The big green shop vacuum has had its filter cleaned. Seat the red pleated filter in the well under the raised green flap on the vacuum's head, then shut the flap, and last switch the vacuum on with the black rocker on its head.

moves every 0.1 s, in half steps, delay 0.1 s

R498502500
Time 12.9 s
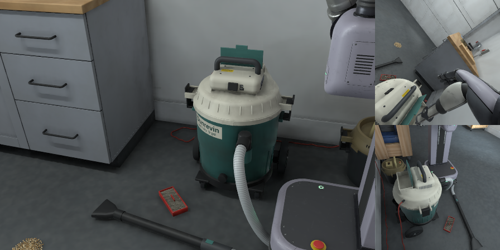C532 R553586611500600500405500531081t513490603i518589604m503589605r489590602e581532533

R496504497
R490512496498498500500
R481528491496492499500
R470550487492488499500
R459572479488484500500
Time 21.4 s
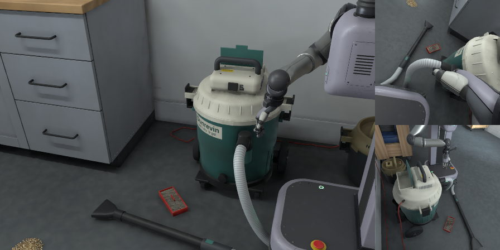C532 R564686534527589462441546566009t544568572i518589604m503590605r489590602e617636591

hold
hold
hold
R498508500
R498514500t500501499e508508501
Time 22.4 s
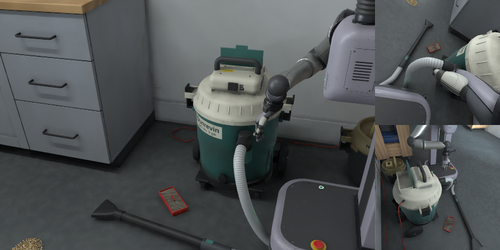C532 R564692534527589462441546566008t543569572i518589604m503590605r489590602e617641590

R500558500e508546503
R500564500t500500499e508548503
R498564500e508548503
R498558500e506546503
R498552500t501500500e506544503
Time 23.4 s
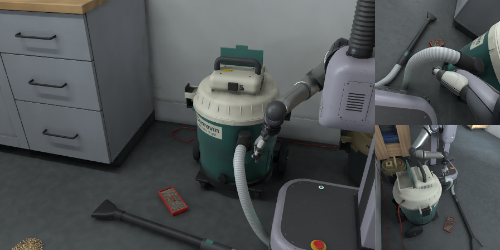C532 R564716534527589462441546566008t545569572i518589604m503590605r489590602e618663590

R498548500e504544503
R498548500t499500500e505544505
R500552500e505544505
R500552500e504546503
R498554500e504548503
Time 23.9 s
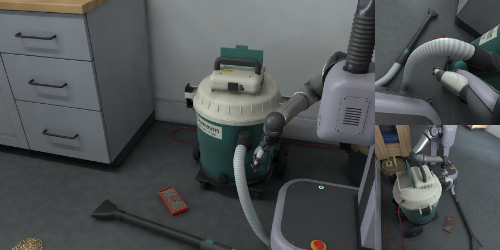C532 R564727534527589462441546566008t544569572i518589604m503590605r489590602e618674590

R498552500e504548503
R498552498e504548503
R498554500e504546503
R498552500e504546503
R500552500e504546503
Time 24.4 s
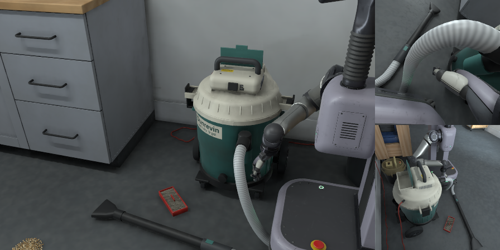C532 R564738534527589462441546566008t544569572i518589604m503590605r489590602e618686590

R500550500e504546503
R500552500e504546503
R498552500e504546503
R498550500e504546503
R498552498e504546503
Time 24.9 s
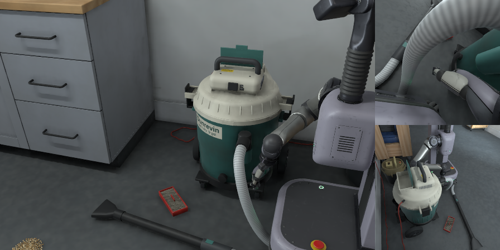C532 R564750534527589462441546566008t544569572i518589604m503590605r489590602e618697590

R500550498e504546503
R500552500e504546503
R500550500e504548503
R498552500e504548503
R498554500e504548501
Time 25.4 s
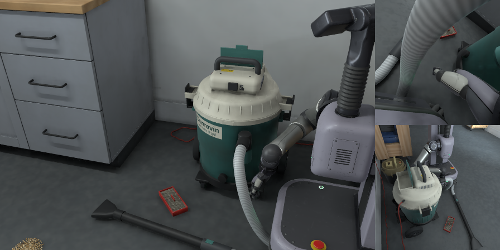C532 R564760534527589462441546566008t543569572i518589604m503590605r489590602e618708590

R498552500e504546503
R500552500e504546503
R500550500e504546503
R500548500e504546503
R500550500e502546502
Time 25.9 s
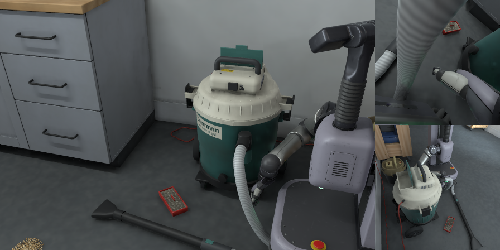C532 R564772534527589462441546566008t544569572i518589604m503590605r489590602e618719590

R500552498e502548502
R500552498e502548502
R498546500e502548502
R498540500e502546502
R498532500e502536502
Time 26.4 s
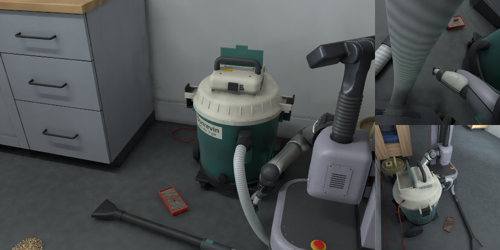C532 R564782534527589462441546566008t544569572i518589604m503590605r489590602e618730590

R500524500e502524502
R500516500e504512503
hold
hold
hold
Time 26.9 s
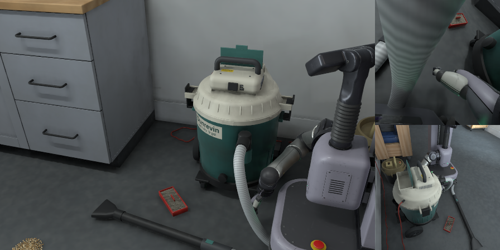C532 R564786534527589462441546566008t543569572i518589604m503590605r489590602e618736591

hold
Re490484512
Re476468524
Re464454530
R500502500e460450530
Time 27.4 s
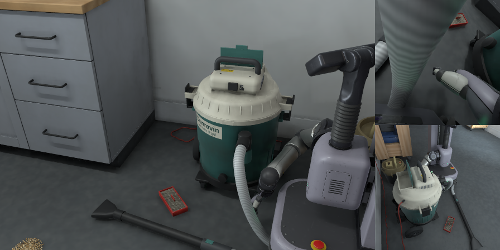C532 R564786534527589462441546566008t544569572i518589604m503590605r489590602e616734592

Re461450526
Re462452522
Re462452520
Re461450516
Re461450514
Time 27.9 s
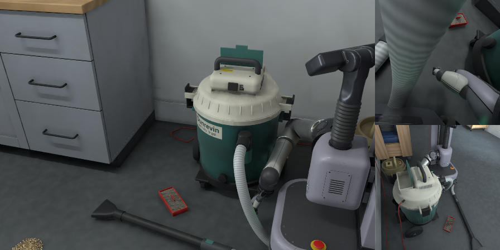C532 R564787534527588462441546566008t544569572i518589604m503590605r489590602e606723598

Re460446511
Re458446509
Re455444504
Re455442502
R498500502e454440498
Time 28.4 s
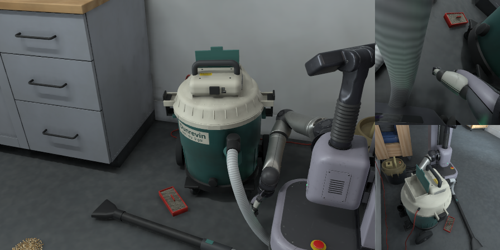C532 R564786534527589462441546566008t543569572i518589604m503590605r489590602e596712600

Re451444490
R500504502e447438487
Re445436480
R491500505502498500500e446434474
R500500502500500500500
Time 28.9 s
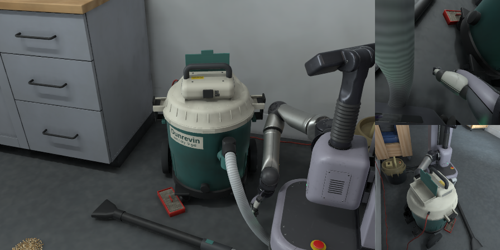C532 R564786534527588462441547566008t543569572i518589604m503590605r489590602e587702598

hold
hold
hold
hold
hold
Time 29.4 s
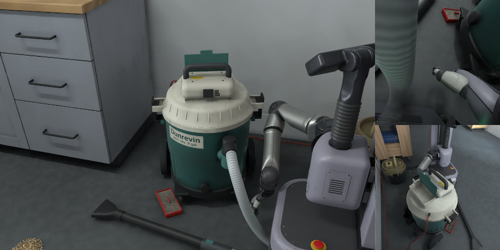C532 R564786534527588461441547566008t544569572i518589604m503590605r489590602e587702598

hold
hold
Re512512502
R500502498e529528509
Re543546509
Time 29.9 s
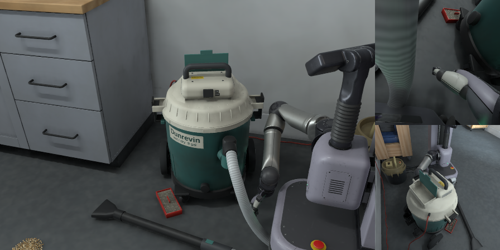C532 R564786534527588462441547566008t544569572i518589604m503590605r489590602e588702598

Re551552509
Re550552504
Re548548502
Re545546498
Re545544496
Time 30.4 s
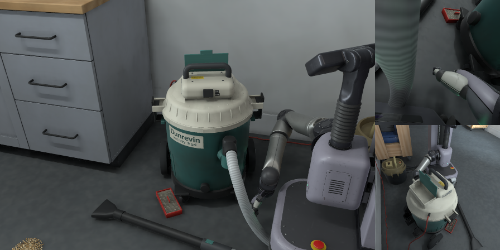C532 R564786534527588462441547566008t543569572i518589604m503590605r489590602e597713600

Re544542493
R498504500e542542491
Re536538490
hold
hold
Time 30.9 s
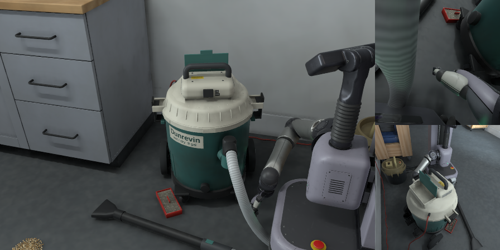C532 R564787534527588462441547566008t544569572i518589604m503590605r489590602e606723598

hold
hold
R490492521504506503500
R480482547507512507500
R473472577510520510500
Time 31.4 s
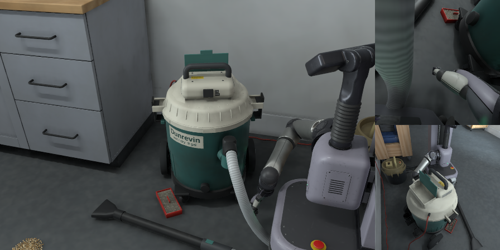C532 R563786536526589462442545568008t544569572i518589604m503590605r489590602e607724598

R476468595514524513500
R485466611518526515500
R496470619522526516500
R514484622526524517500
R528498622528522515500
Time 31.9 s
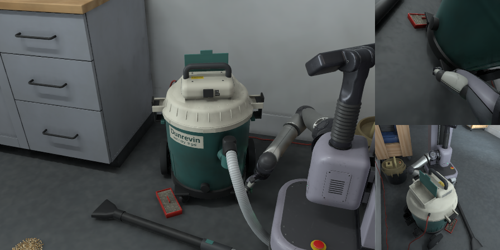C532 R559779559509595471452530582008t543569572i518589604m503590605r489590602e617711603

R543508619530516513500
R551510616534508512500
R552504610536500512500
R549494604538492515500
R545484595540484513500
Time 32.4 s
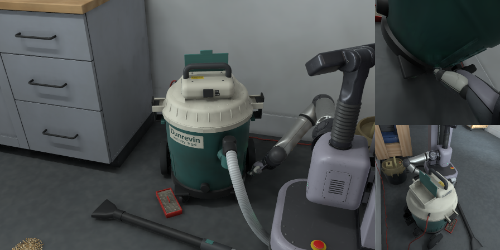C532 R569779587496600495457503590008t544569572i518589604m503590605r489590602e634699604

R540478588539480511500
R531472580537476506500e537442484
R526470575536472504500
R520466570535470500500
R515464569531468497500
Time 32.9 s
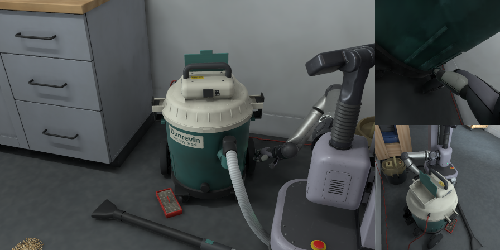C532 R577773607488597523442474577008t544569572i518589604m503590605r489590602e645686601

R509466566530468493500
R505468564528466489500
R500470561525466486500
R496472560523464484500
R490476559521464483500e501474492
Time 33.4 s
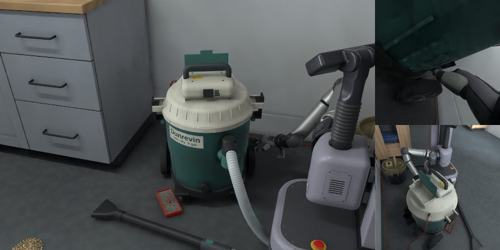C532 R578765622487591540422465553008t543569572i518589604m503590605r489590602e650676597

R484480556518464481500
R479488553514464478500
R475492551512464478500
R474496546510464479500
R475498540505468481500
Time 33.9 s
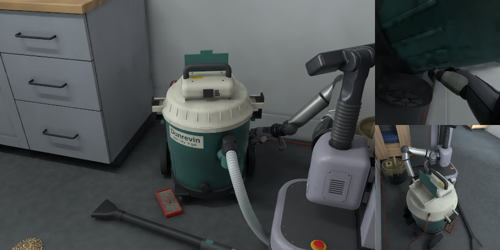C532 R574761635488587547406474524008t544569572i518589604m503590605r489590602e649672596

R479502531503474484500
R482504521500480488500
R488504512
hold
R498500500500498498500
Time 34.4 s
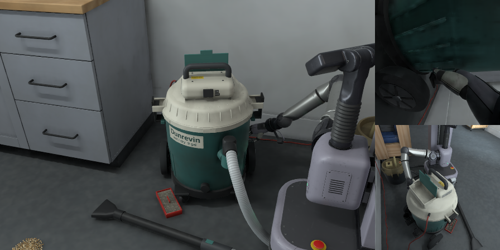C532 R571762641489588547402484507008t544569572i518589604m503590605r489590602e646674598

hold
R498500500
hold
Rt503489510i500492501m500488500r500491501
Rt495458530i500497501m500497500r500497500
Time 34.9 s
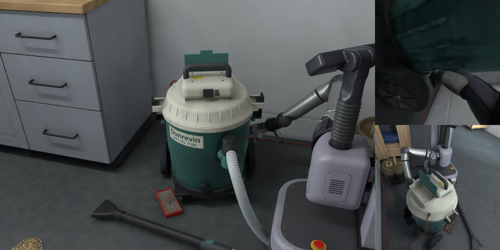C532 R571762641489588547401485507008t544569572i518589604m503589605r489590602e646673598

Rt469426530i500502499m500503500r500502500
Rt468440522m500507500
Rt473457504
Rt491481497
R498504498t496490497
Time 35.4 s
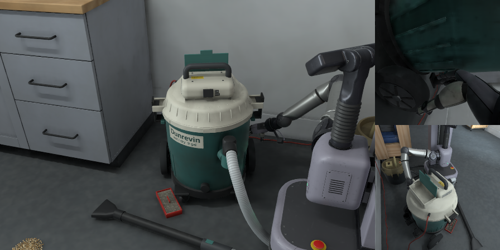C532 R571762641489588547401484507080t516496605i518589604m503589605r489590602e646674598

R498516500
R500532500
R502546502t499499500
R504550501
R504552501
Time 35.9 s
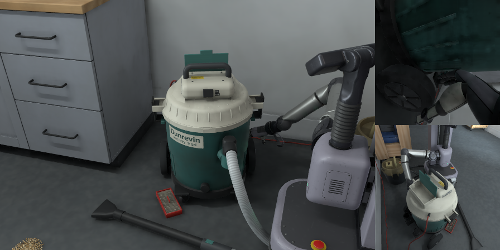C532 R571767641489588547401484507081t513489603i518589604m503589605r489590602e646677599

R504552501500502500500
R502550502
R504544503
R510530500
R518520499500502498500
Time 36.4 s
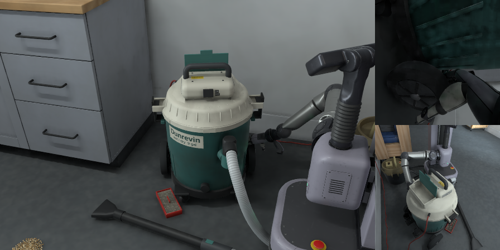C532 R572777641489588547402483507081t513489603i517592603m503589605r489590602e644685601

R525516498i501495502
R529516499501504496500i501491504
R535516500i501488505
R538516500499504496500i501484507r500497501
R543516499499504496500i501479508r500495501
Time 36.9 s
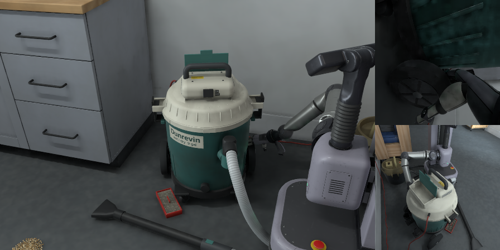C532 R573777641488587547402482509081t513489603i517602598m503589605r490594601e645685601

R547516500501504496500i500476509r500493502
R549516500501504496500i500472510r500492502
R549516500i500475509r500491503
R549516500500504498500
R549516500i499477508r499491503
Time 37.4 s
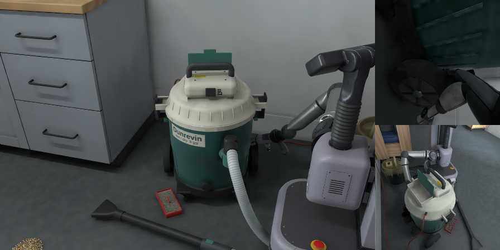C532 R578777641491588547402483511081t513489603i519600599m503590605r490593600e647684600

R549516500500504498500i499476509r499490503
R551516501i498476509
R551516501501504496500r499490504
R551518501501504496500i498473510r499490504
R544518501i498472510r500490504
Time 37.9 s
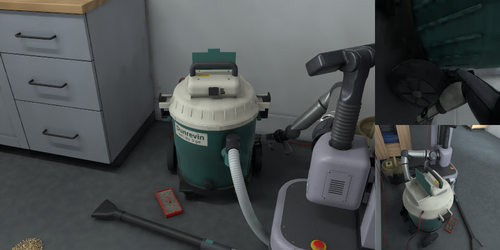C532 R583777641491588548402483513081t513489603i519603598m503590605r489592601e649682599

Rr500489503
hold
hold
R518520499r501496501
Rr501498500
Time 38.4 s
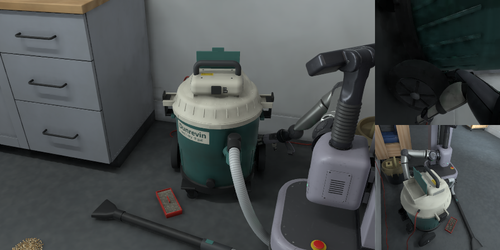C532 R586777641491587548403483514081t513489603i517593602m503590605r489585604e650681598

Rr501499500
Ri501482505r501500500
Rr501501500
Ri501482505
Ri501482505r501501500
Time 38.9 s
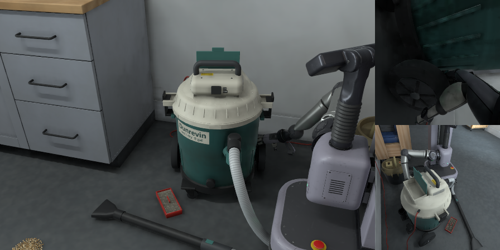C532 R586777641491587548403482514081t513489603i517592602m503590605r490587603e650681598

Rr500501500
Rr500502499
hold
hold
Rr500501500
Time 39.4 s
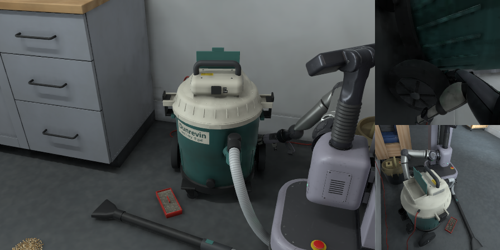C532 R586777641491587548403482514081t513489603i518592602m503590605r490589602e650681598

hold
hold
hold
hold
hold
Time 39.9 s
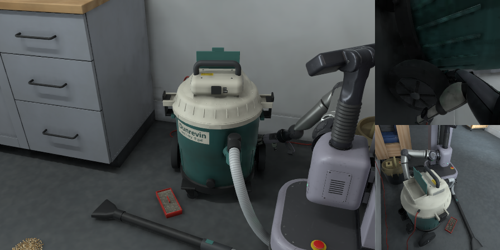C532 R586777641491587548403482514081t513489603i518592602m503590605r490590602e650681598

hold
hold
hold
hold
hold
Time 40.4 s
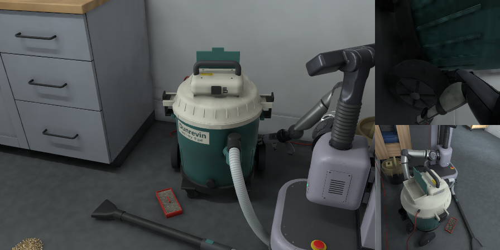C532 R586777641491587548403482514081t513489603i518592602m503590605r490590602e650681598

hold
hold
hold
hold
hold
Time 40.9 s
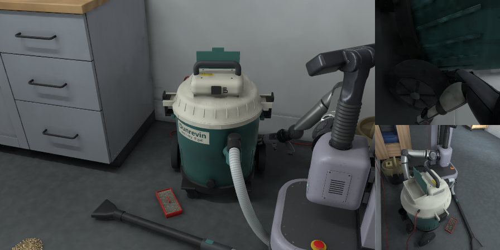C532 R586777641491587548403482514081t513489603i518592602m503590605r490590602e650681598

R523520498e493498503
R529520499499502496500e496496501
R536520500e502498498
R542520501499504494500
R550520503
